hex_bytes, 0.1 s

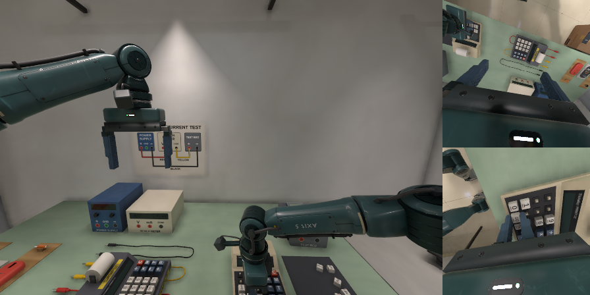R 79 458 339, 0 100 0, 2 0 100, 17. L -183 106 353, 0 100 0, -100 0 -5, 110. Base. Camera 513, 0 20 98, 100 0 0

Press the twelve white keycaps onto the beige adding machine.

800800800800800800EAF800800800800800800000800800800
